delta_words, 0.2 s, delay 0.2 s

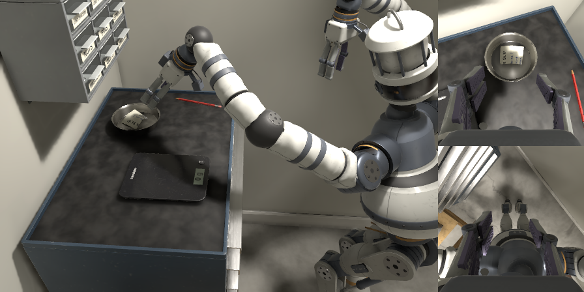R 342 500 968, 0 100 0, 75 0 66, 60. L -176 541 891, -56 80 23, 39 0 92, 82. Camera 685, 0 64 77, 100 0 0

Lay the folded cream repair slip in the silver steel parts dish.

done
